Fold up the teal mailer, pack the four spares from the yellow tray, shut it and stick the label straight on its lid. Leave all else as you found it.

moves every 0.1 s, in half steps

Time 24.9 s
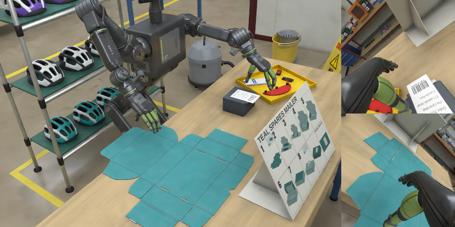C532 R463702550501600500580499440096t515488623i521606624m504606625r487607622l472604602e412597602 L586691600500600500419500559096t515512623i521394624m504394625r487393622l472396602e575672685

R499498502 L499498502
R499492502 L499492502
R499480502e500484500 L499480504e500482500
R501464504e498468499 L501464504e500466500
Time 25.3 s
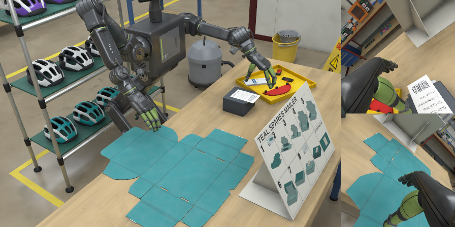C532 R463699550501600500580499440096t515488623i521606624m504606625r487607622l472604602e413595603 L586688600500600500419500559096t515512623i521394624m504394625r487393622l472396602e575670685

R501452504e501456503 L501450503e499456497
R499448502e501456504 L499450502e499456497
R499452502e499460502 L499454504e499458497
R499456502e498460499 L499456504e498460499
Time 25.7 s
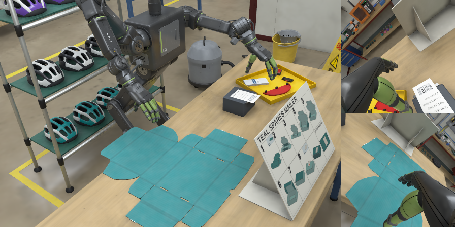C532 R463689550501600500580499440096t515488623i521606624m504606625r487607622l472604602e413586604 L586677600500600500419500559096t515512623i521394624m504394625r487393622l472396602e575660685

R499458504e499460497 L499458502e498460499
R499458504e501460496 L499460502e500460500
R501460504e504460495 L499460504e500460500
R501468503e498466489 L499468504e499464502
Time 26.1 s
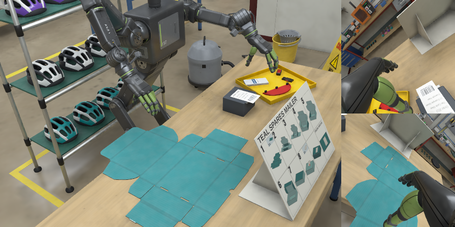C532 R463680550501600500580499440096t515488623i521606624m504606625r487607622l472604602e413576604 L586668600500600500419500559096t515512623i521394624m504394625r487393622l472396602e575651685

R499480502e493482489 L501482504e499478502
Re496496494
R499498504
hold
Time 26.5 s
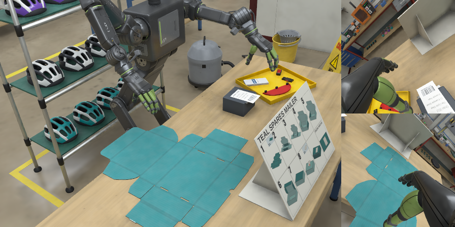C532 R463679550501600500580500440096t515488623i521606624m504606625r487607622l472604602e412574602 L586668600500600500419500559096t515512623i521394624m504394625r487393622l472396602e575649685

hold
hold
L499496502 B500498500
B499494500
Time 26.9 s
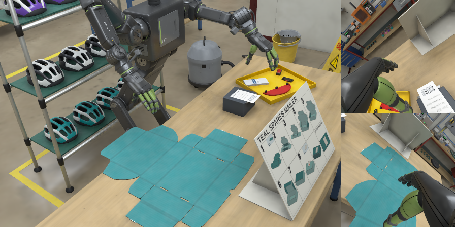C532 R463679550501600500580499440096t515488623i521606624m504606625r487607622l472604602e412574602 L586667600500600500419500559096t515512623i521394624m504394625r487393622l472396602e575648685

B497488500
B496482500
B495477500
B493472500
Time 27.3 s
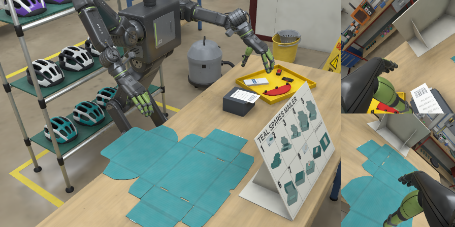C532 R456679544501600500580499440096t515488623i521606624m504606625r487607622l472604602e406574597 L579667594500600500419500559096t515512623i521394624m504394625r487393622l472396602e569648680

B492467500
B492462499
B491458499
B489454500
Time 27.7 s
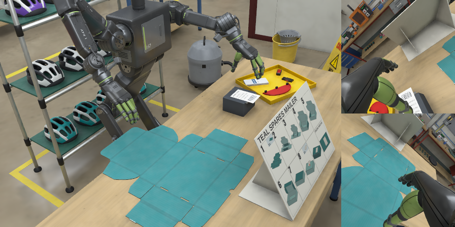C532 R442679532501600500580500440096t515488623i521606624m504606625r487607622l472604602e393574586 L565667582500600500419500559096t515512623i521394624m504394625r487393622l472396602e556648669

B489450500
B488447500
B488445500
B487443499
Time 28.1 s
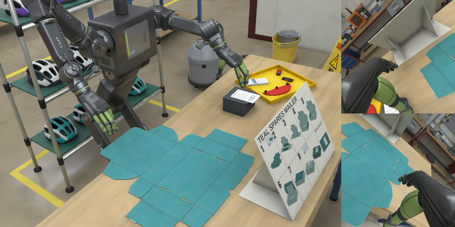C532 R424679516501600500580499440096t515488623i521606624m504606625r487607622l472604602e376574571 L547667566500600500419500559096t515512623i521394624m504394625r487393622l472396602e539648653

B487441499
B487441500
B487440500
B486440499
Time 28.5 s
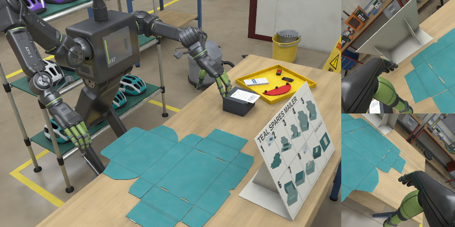C532 R406679500501600500580499440096t515488623i521606624m504606625r487607622l472604602e355574553 L529667550500600500420500559096t515512623i521394624m504394625r487393622l472396602e518648635

B486441499
B487442500
B488443500
B488446500
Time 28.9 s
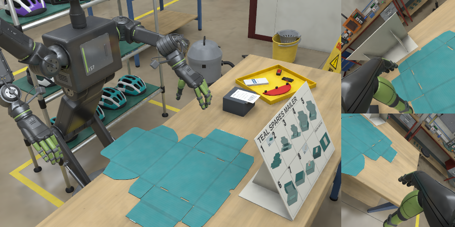C532 R383679481501600500580499440096t515488623i521606624m504606625r487607622l472604602e335574536 L506667530500600500420500560096t515512623i521394624m504394625r487393622l472396602e498648618

B488449500
L501498504 B489452500
B490455499
B491459499
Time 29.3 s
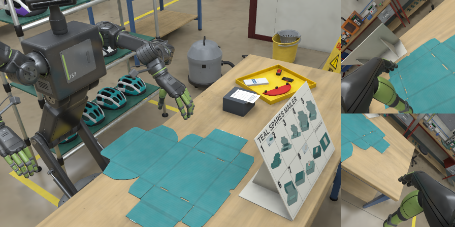C532 R367679467501600500580499440096t515488623i521606624m504606625r487607622l472604602e318574521 L490667516500600500420500560096t515512623i521394624m504394625r487393622l472396602e482649603

B492464500
B493469500
B494474500
B495479500
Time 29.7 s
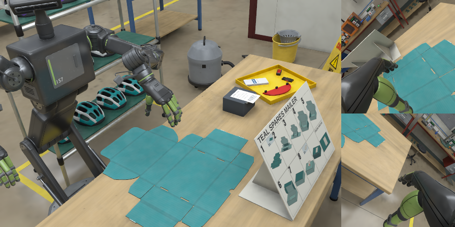C532 R356679458501600500580499440096t515488623i521606624m504606625r487607622l472604602e307574512 L480667507500600500420500560096t515512623i521394624m504394625r487393622l472396602e471649594

B496484500
B498490500
B499496500
hold
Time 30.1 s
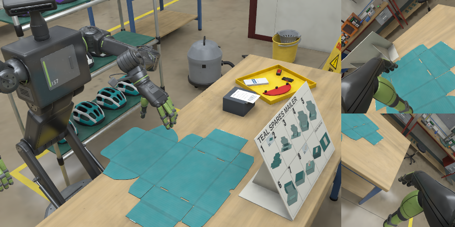C532 R354679456501600500580499440096t515488623i521606624m504606625r487607622l472604602e303574509 L477667505500600500420500560096t515512623i521394624m504394625r487393622l472396602e467649591

hold
hold
hold
hold
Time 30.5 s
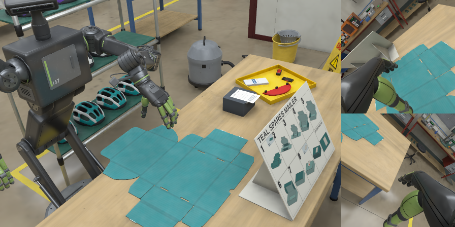C532 R354679456501600500580499440096t515488623i521606624m504606625r487607622l472604602e303574509 L477667505500600500420500560096t515512623i521394624m504394625r487393622l472396602e467648590

hold
hold
hold
hold
